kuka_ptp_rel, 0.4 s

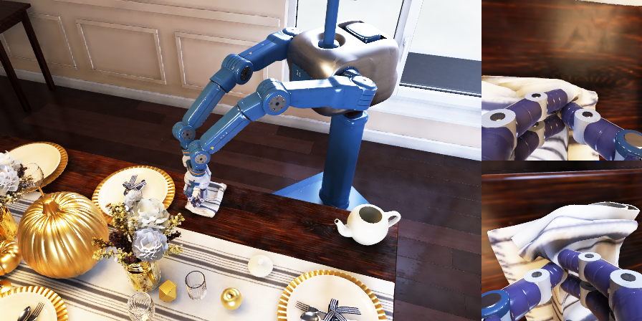R joints 98 -19 39 26 -59 -130, 647 38 46, -10 32 -94, -69 66 30, 0, tips 0 -7 146, 12 5 148, -12 6 148. L joints 105 -12 52 1 -42 147, 709 110 47, 17 1 -98, 70 -71 12, 0, tips 0 7 146, 12 -3 148, -12 -4 147. Torso joints 704. Camera 1003 1125 1220, -32 -66 -68, -89 46 -2

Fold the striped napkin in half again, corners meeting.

R: PTP_REL {A1 -0.23, A2 0.08, A3 -0.21, A4 -0.29, A5 0.26, A6 -0.07}
L: PTP_REL {A1 -0.67, A2 -0.04, A3 -1.09, A4 -0.25, A5 -0.37, A6 0.24}
